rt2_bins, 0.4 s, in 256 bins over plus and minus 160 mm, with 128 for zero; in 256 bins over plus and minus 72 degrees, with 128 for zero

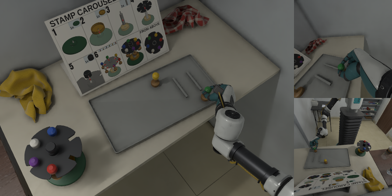R 415 -587 65, 77 -5 -64, -6 -100 0, 10, tips 15 29 124, 16 64 125, 7 43 71, -10 40 63, -21 39 57. Base. Camera 166 -60 885, 39 -35 -85, -65 -76 2

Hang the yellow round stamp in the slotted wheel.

0 128 128 144 128 128 128 255 128 128 128 128 128 128 128 128 126 128 128 126 128 128 126 128 128 128
